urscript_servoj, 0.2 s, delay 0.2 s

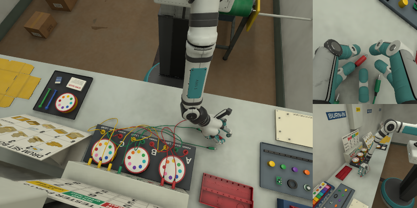R joints -15 73 86 -91 -42 139, 584 332 48, 8 70 -71, 92 -33 -22, 37, tips 0 -26 147, 25 -8 146, 15 21 147, -18 20 145, -28 -5 146. Torso joints 850. Base. Camera 808 116 819, -37 -15 -92, -24 97 -6
servoj([-0.2587, 1.2682, 1.5070, -1.5827, -0.7403, 2.4192])
rq_move(196)
set_thumb([0.000, -0.026, 0.147])
set_index([0.025, -0.008, 0.146])
set_middle([0.015, 0.021, 0.147])
set_ring([-0.018, 0.020, 0.145])
set_little([-0.028, -0.005, 0.146])
set_torso([0.850])
set_base([0.000, 0.000, 0.0000])

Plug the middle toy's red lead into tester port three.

servoj([-0.2589, 1.2548, 1.5258, -1.5793, -0.7414, 2.4125])
set_middle([0.016, 0.021, 0.147])
set_ring([-0.015, 0.020, 0.146])
set_little([-0.026, -0.007, 0.147])
set_base([0.000, 0.000, 0.0002])
